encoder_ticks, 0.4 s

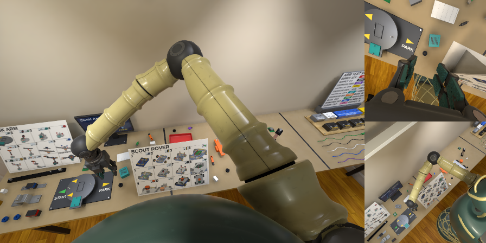R joints 102 -10 60 102 97 57 -80, 490 294 976, 0 -1 -100, 11 -99 1, 49. Torso joints 827. Base. Camera 129 -14 1674, 66 -12 -74, -18 -98 0
3214,1936,2735,3207,3155,2700,1136,49,827,0,0,2048

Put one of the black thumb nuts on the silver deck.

3117,1898,2653,3142,3068,2643,1048,49,827,0,0,2048
